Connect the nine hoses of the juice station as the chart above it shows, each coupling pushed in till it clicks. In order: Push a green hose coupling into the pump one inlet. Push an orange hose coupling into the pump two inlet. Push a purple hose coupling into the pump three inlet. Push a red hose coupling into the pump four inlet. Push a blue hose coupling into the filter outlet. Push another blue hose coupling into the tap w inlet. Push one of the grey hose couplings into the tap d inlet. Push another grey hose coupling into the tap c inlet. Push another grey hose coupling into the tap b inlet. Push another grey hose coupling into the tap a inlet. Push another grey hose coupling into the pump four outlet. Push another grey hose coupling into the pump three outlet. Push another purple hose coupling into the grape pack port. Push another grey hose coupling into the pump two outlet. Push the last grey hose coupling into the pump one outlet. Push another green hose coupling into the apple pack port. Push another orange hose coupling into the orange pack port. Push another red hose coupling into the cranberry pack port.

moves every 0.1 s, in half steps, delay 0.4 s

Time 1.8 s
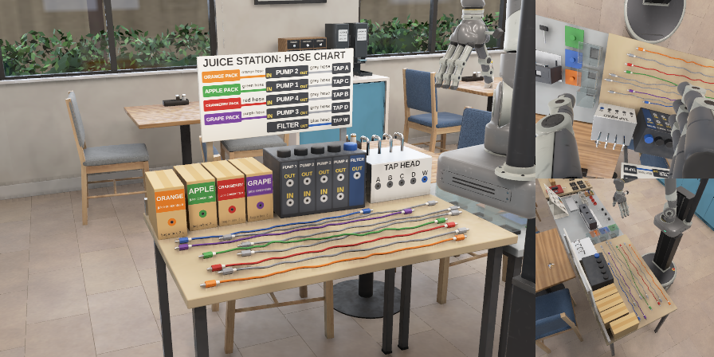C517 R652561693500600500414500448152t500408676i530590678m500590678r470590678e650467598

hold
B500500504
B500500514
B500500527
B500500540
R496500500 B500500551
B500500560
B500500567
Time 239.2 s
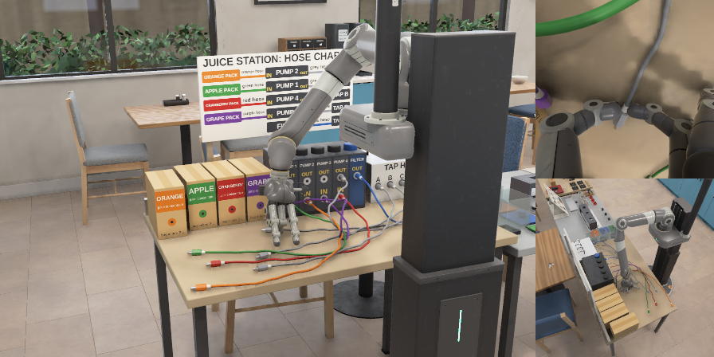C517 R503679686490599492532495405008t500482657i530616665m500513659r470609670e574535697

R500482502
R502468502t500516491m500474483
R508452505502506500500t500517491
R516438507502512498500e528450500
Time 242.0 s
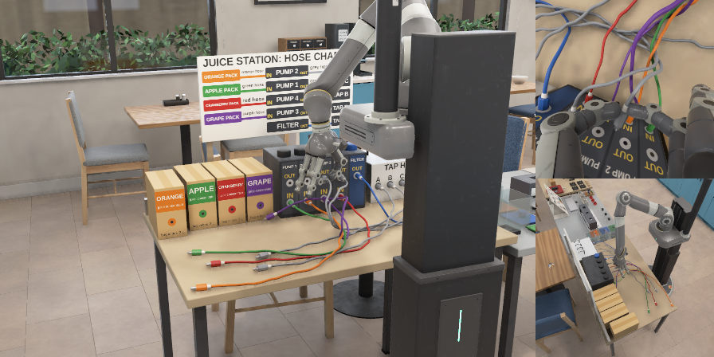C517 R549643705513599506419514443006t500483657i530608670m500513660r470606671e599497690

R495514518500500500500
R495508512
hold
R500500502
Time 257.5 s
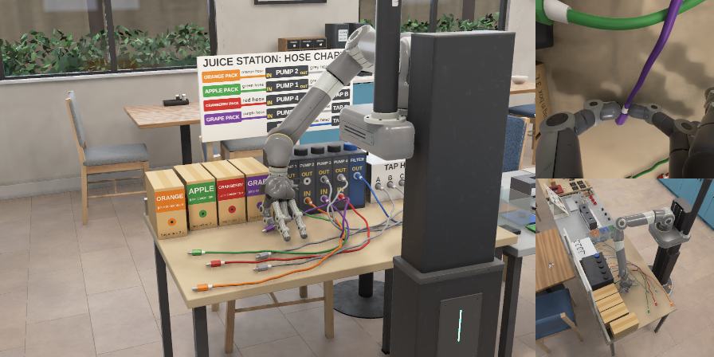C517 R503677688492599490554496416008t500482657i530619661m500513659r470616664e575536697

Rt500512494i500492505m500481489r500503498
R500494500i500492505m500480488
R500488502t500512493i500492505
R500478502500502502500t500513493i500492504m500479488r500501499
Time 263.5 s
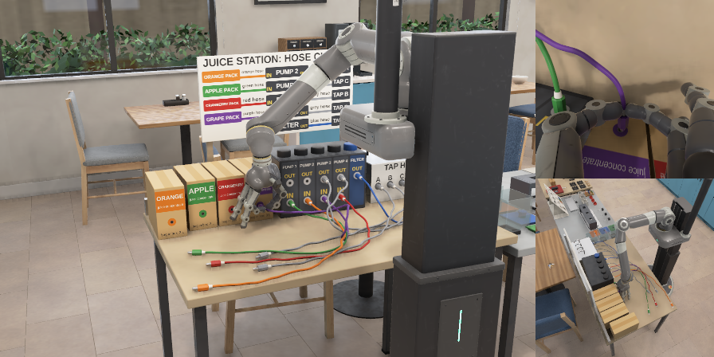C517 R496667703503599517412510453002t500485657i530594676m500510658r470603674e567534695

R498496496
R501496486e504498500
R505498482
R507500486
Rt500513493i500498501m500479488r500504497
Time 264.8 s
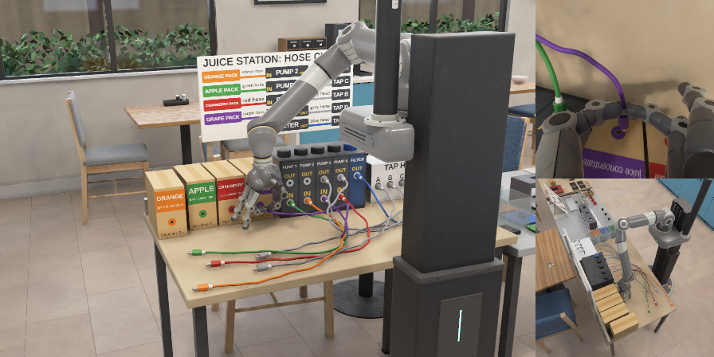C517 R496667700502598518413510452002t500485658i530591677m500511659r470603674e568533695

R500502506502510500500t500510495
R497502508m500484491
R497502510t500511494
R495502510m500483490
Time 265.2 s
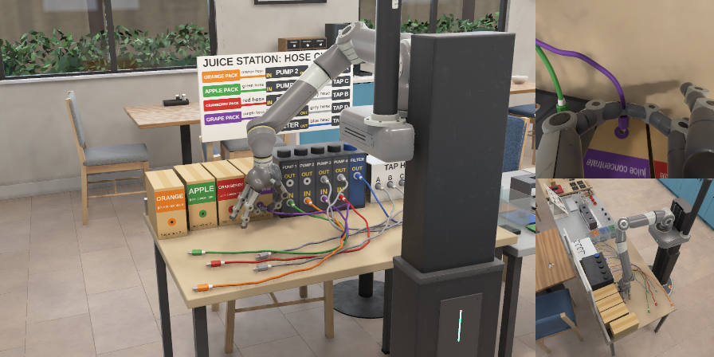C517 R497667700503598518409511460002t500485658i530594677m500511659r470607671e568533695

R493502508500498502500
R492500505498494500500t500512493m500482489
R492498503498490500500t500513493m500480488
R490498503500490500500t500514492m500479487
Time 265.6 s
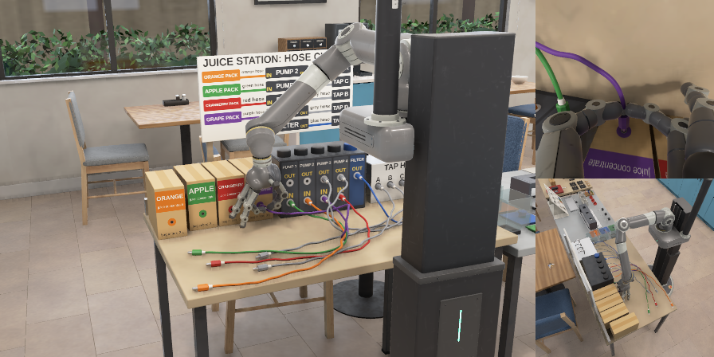C517 R496667702504598519408511462002t500485658i530594677m500511660r470607671e567534695

R490498503500492500500t500515491m500477485
R490498501500494500500t500517489m500475482
Rt500518489m500474482
hold
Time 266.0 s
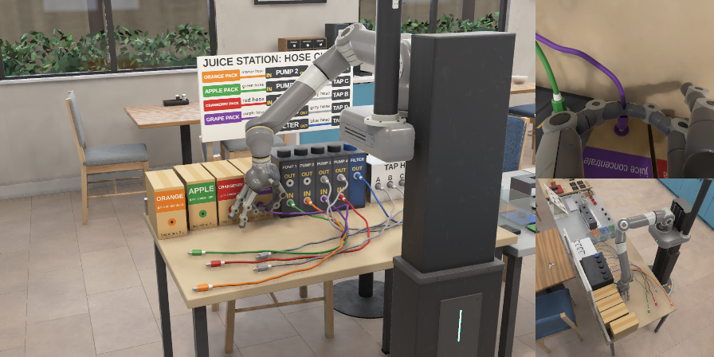C517 R495667703503598518410510457002t500485658i530594677m500510660r470607671e567534695

hold
R490498503
R488498505
R487496507
R487496507
R487496509
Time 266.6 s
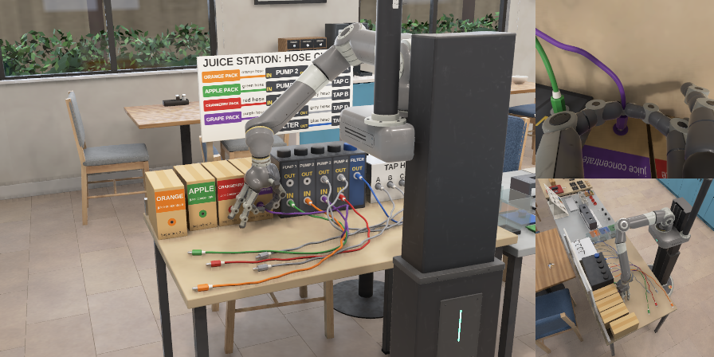C517 R495667703503598518411511456001t500485658i530594677m500510660r470607671e566534695

R485496511
R487496513
R487496515
hold
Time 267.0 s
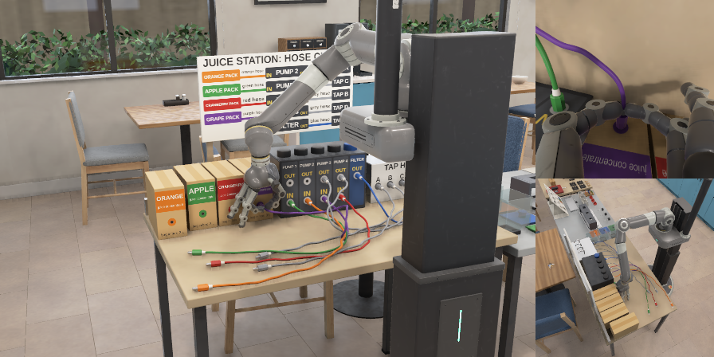C517 R494667704503598518411511456001t500485658i530594677m500510660r470607671e566534695

hold
R490496503
R492496499i500501500e506506502
Rt500512492i500508496m500483488r500505497e506506502
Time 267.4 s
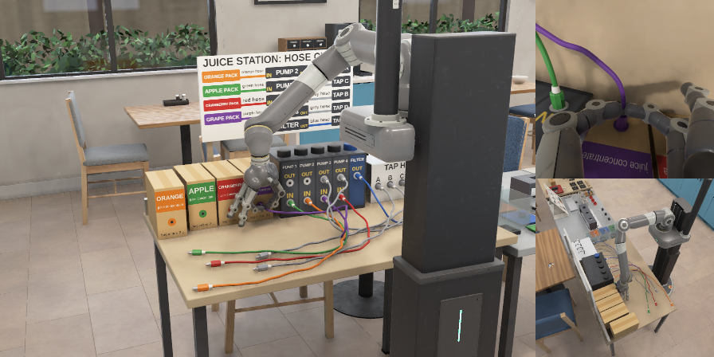C517 R494667705503598517411511456001t500485658i530594677m500510660r470607671e566534695

Rt500499498i500519490m500500496r500510493
Rt500491499i500522486m500512500
Rt500490500i500520486m500515501r500514488
Rt500491500i500511491m500513502
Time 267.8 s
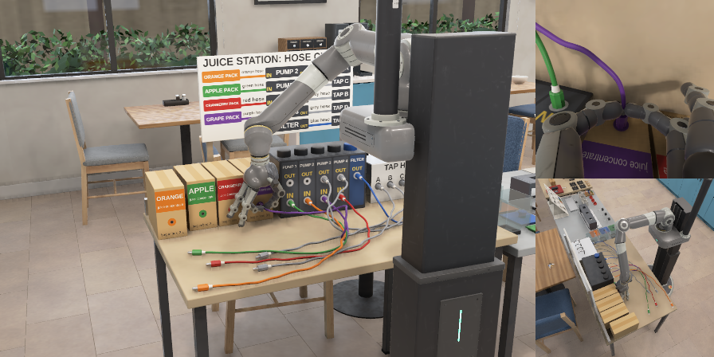C517 R494667705503598518411511456001t500484658i530595676m500509660r470608671e567535695

Rt500493500i500509492m500506501r500510492
Rt500497500m500501500r500507494
Rt500501500i500503497
Ri500504496
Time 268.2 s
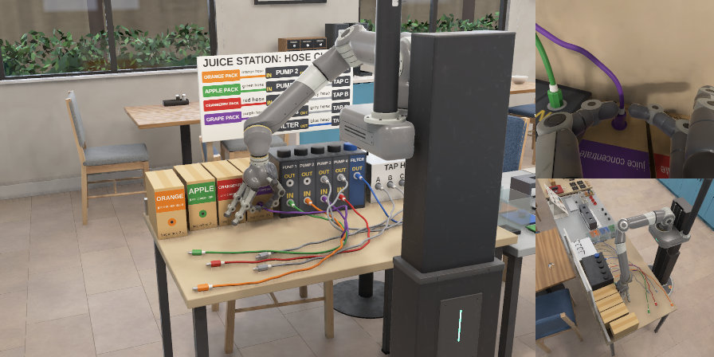C517 R493667705502598518411510455017t500477658i530616665m500518659r470616665e567535695

hold
hold
R502496498i500503497
R502488496
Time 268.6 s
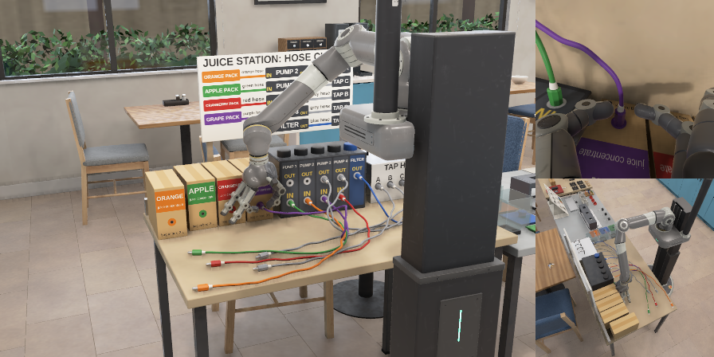C517 R493667705502598518411510455028t500473658i530621660m500524660r470625657e567535695

R503478490
R503472482i500503497
R506464470500498500500
R511460461500496500500i500504496
R513458453500492500500t500502499i500504496m500496498r500499501e514464499
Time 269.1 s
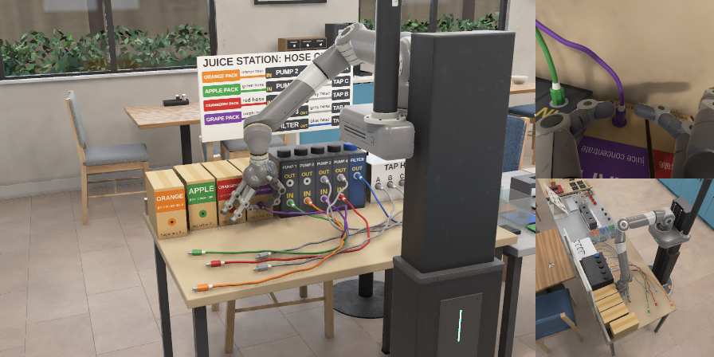C517 R493664704502598518411510455026t500474658i530621661m500524660r470625657e567533695

R512460447498486500500t500502500i500505495m500498500r500499500
R508464442498480500500t500503499i500504497m500495498r500498501
R504466442498474502500t500501500i500506495m500500501r500501499
R502470442496468502500t500502499i500503497m500496499r500502498
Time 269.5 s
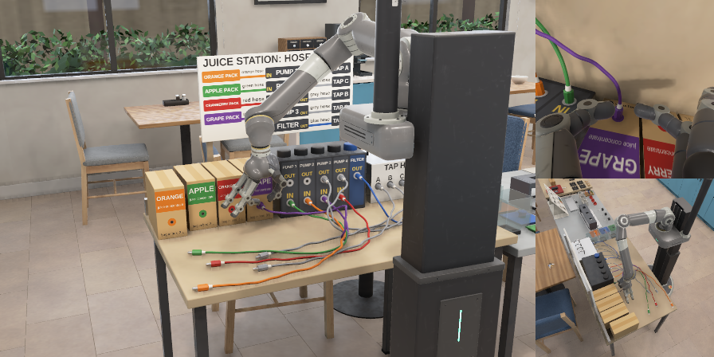C517 R495657697501598518413510453026t500474658i530620661m500524660r470625657e569526695

R502474444496466502500t500500501i500502498m500502501e508476497
R502474446496464500500i500502498r500505496e506480496
R502476448496464500500i500505496m500502501r500505496
R501482450498466502500
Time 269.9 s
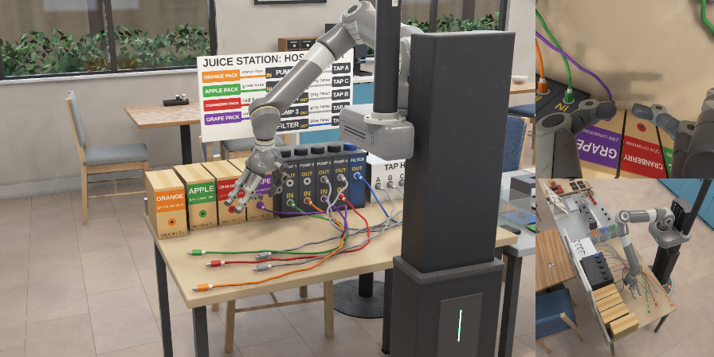C517 R496649685497598517422509438021t500476657i530623658m500520659r470620661e571518694

R501490450498466502500i500502498
R501496452496464500500
R501500454496464500500
R503504454496464502500e498502500
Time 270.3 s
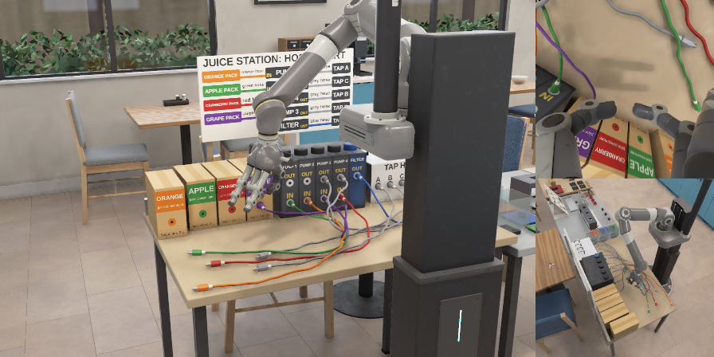C517 R497643671491599513445506417022t500476658i530624657m500521660r470623658e572512693

R503504454496464502500e496504500
R501506456496466500500e490504499
R501508456496466500500
R501508456496464500500
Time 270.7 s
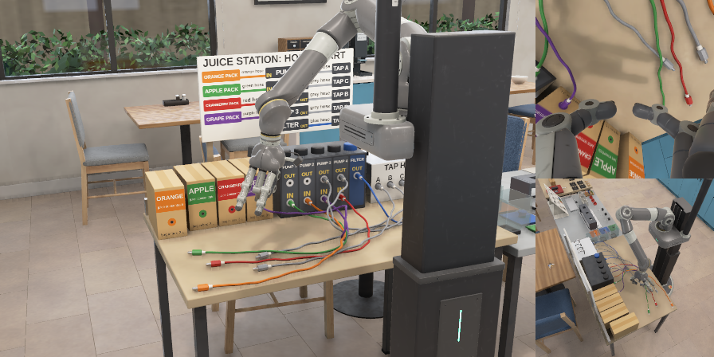C517 R497643660488599508470504405022t500476658i530625657m500521660r470624657e570510692

R503508456496464500500
R503508456496464500500
R503508454496466498500
R501510454496466498500e472510492
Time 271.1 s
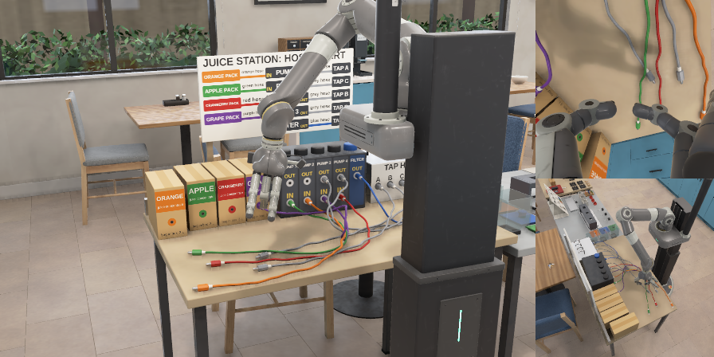C517 R497644650487599502497501400022t500476658i530625657m500521660r470624657e567510691

R499516452498466500500e474516496
R502524448498468500500
R502532444496470498500
R500540440496472498500
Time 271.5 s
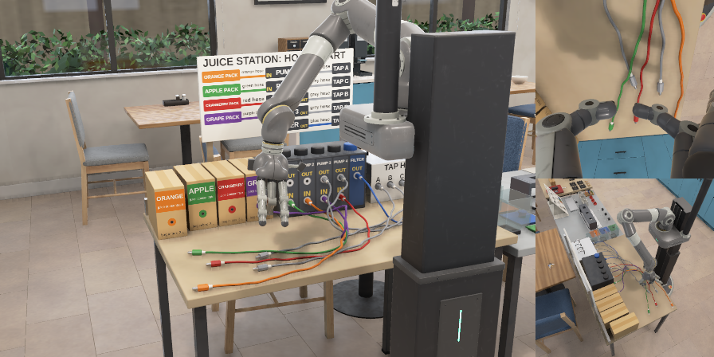C517 R497646640488599496525499403022t500476658i530625657m500521660r470624657e562511689

R500544442498476498500
R500538448498480500500
R501532458500484500500e465534488
R502524470500488500500
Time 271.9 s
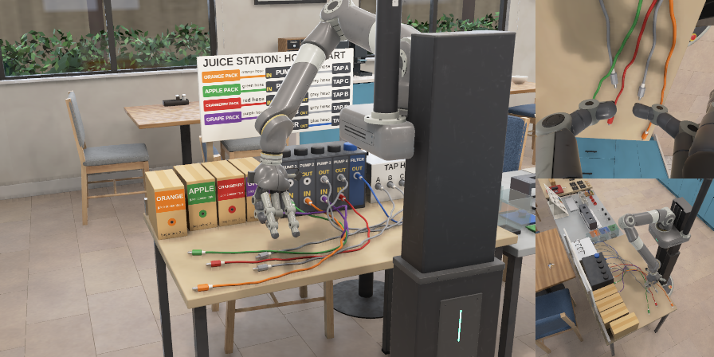C517 R498652629490599492544497410022t500476658i530625657m500521660r470624657e555515688

R501514482498494500500
R501506492
R502502500500500500500
hold
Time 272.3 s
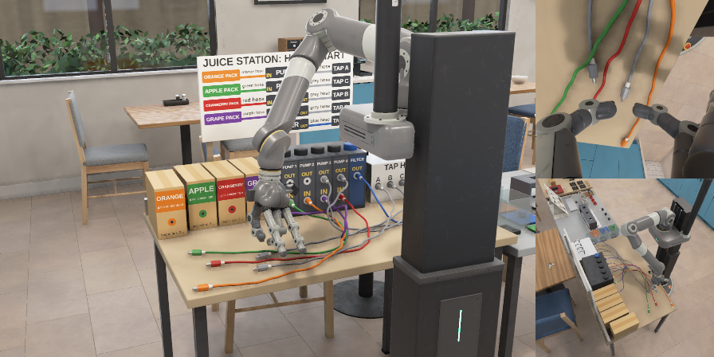C517 R498660619492599490557496418022t500476658i530625657m500521660r470624657e544523684

hold
R502512500
R504528502
R504546502
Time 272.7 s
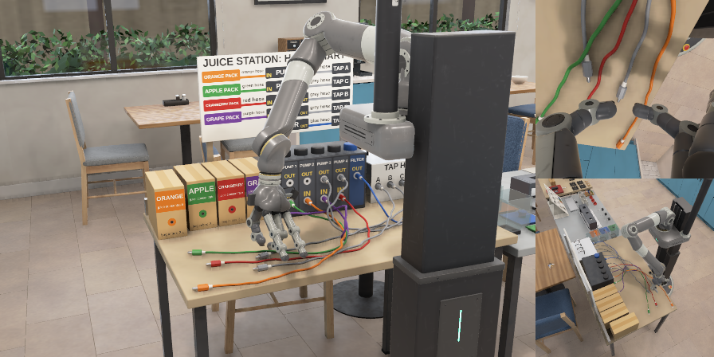C517 R498662617493599489559496419022t500476658i530625657m500521660r470624657e543525684

R504556504
R504554502e498552502
R504544502
R502530502
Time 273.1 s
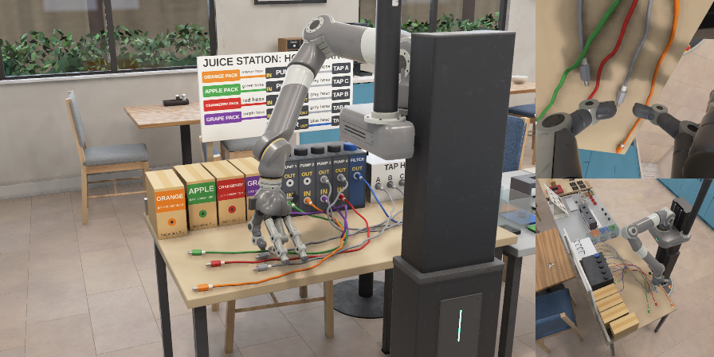C517 R498666617493599489558495419022t500476658i530625657m500521660r470624657e542527684

R500516500
R500506498500502500500
hold
hold
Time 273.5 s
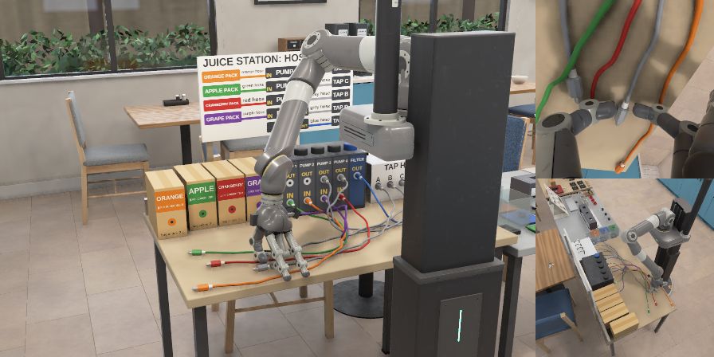C517 R499677618493599489558495419022t500476658i530625657m500521660r470624657e541537684

hold
Rt500505499m500496500
Rt500505500m500495500
Rt500505500m500495500
Rt500504500m500495500
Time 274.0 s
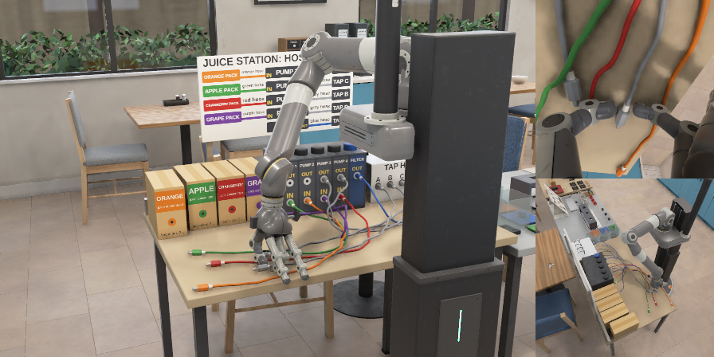C517 R499678618492599490558496418022t500476658i530625657m500521660r470624657e541539683

Rt500504500m500495500
Rt500504499m500499500
Rt500503498i500499501m500494497r500499500
Rt500510494i500494505m500484491r500496503
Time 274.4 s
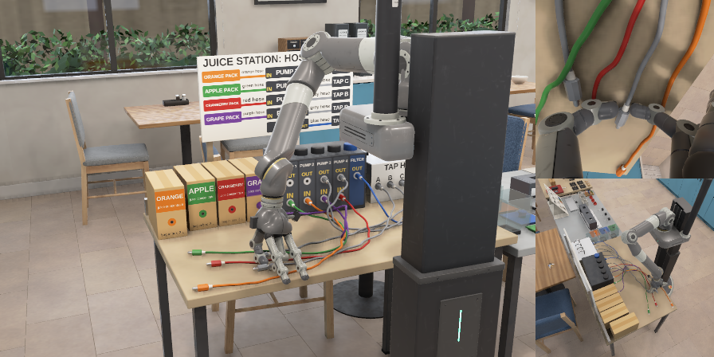C517 R499678618492599490558496418013t500480658i530625657m500516660r470624657e541539683

Rt500516491i500493506m500475484r500493506
Rt500517490i500492506m500474483r500492506
Ri500492506r500492506
Ri500492506m500474483r500492506
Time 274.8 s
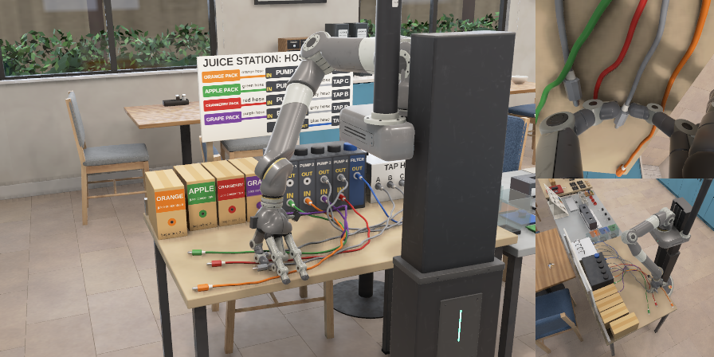C517 R499678618492599490558496419009t500481658i530623658m500513659r470622659e541539683

Rt500517491i500492505r500492505
Ri500492505r500492505
Rt500517490i500492505m500474482r500492505
Ri500492505m500473482r500492505
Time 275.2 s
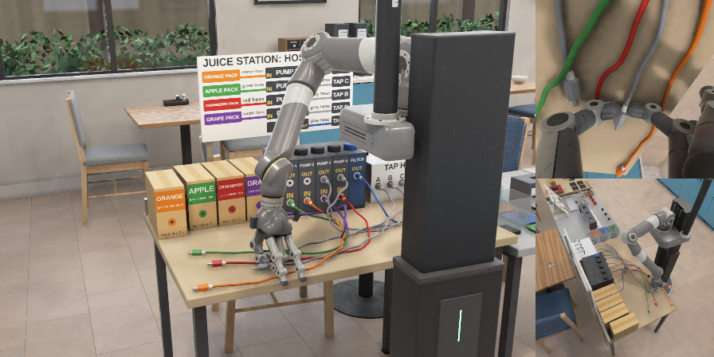C517 R499678618492599489558496419007t500482657i530614665m500513659r470614665e541539683

R502500500i500492505r500492504
R502494500i500494503r500494503
R500486502i500496502r500495502
R500472504
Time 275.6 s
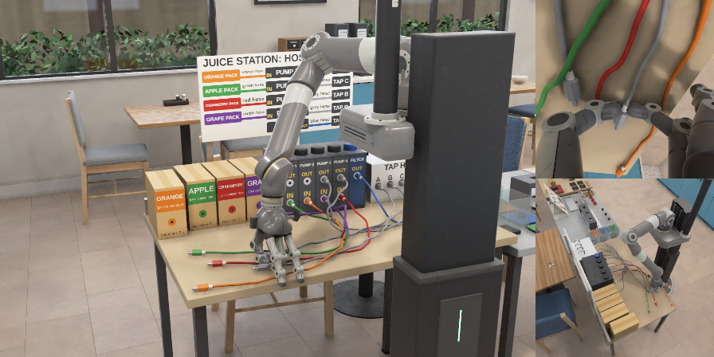C517 R499678618493599489558496419006t500483657i530603672m500513660r470603672e541539683

R501458508500502500500t500517490i500497501r500497501
R507448517502508500500t500514492i500496502m500477485r500497501
R512440523502514500500t500511494i500494502m500482489r500494503
R518438535504522500500t500509496i500495502m500485492r500496502e545448519
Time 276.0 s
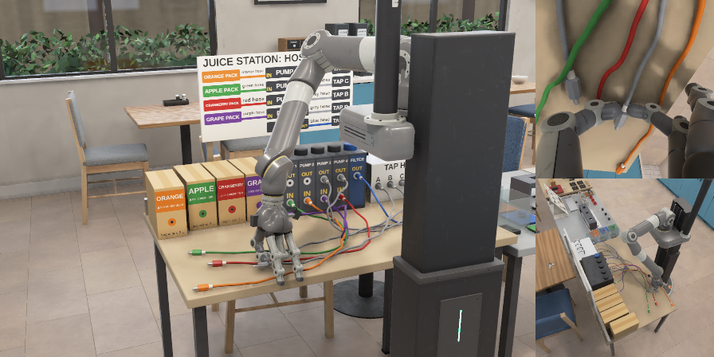C517 R499676618493599489558495418006t500483657i530600674m500513660r470597675e541538684

R523440546504528498500r500499501e558450524
R528442554504532498500t500511494i500500499m500482489r500502499
R530444558504534496500t500513493i500501499m500479487
R526452558504534496500t500514492m500477485r500502499
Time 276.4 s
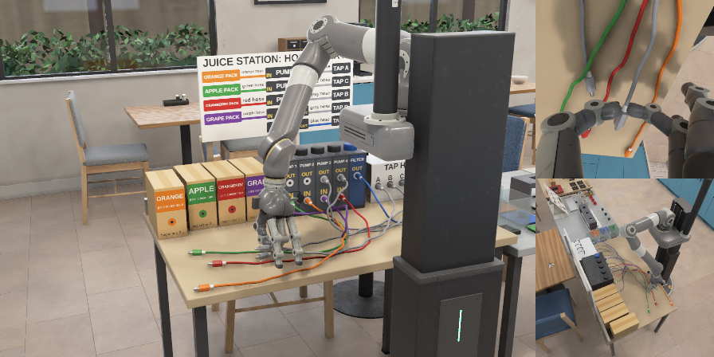C517 R502662624491599492548497413007t500483657i530593677m500513660r470591678e548525687

R526462558506536496500t500516491i500502500m500474483
R524472554506536496500t500517490m500472481
R522480552504536496500e545484509
R523488550504534496500
